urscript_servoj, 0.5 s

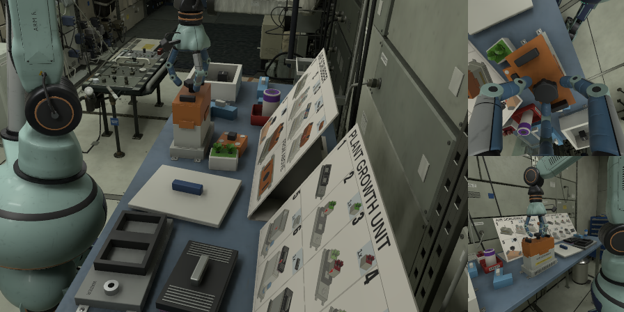R joints 6 -16 119 1 65 -91, 302 -32 183, 0 0 -100, 11 99 0, 52, tips 0 -34 147, 29 17 146, -29 17 146. Torso joints 145. Base. Camera -132 -975 573, 45 74 -51, 87 -50 3
servoj([0.1134, -0.2722, 2.0826, 0.0221, 1.1292, -1.5848])
rq_move(162)
set_thumb([0.000, -0.034, 0.147])
set_index([0.029, 0.017, 0.146])
set_middle([-0.029, 0.017, 0.146])
set_torso([0.145])
set_base([0.000, 0.000, 0.0000])

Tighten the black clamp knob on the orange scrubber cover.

servoj([0.1161, -0.2722, 2.0827, 0.0264, 1.1289, -2.2735])
rq_move(161)
set_index([0.030, 0.017, 0.146])
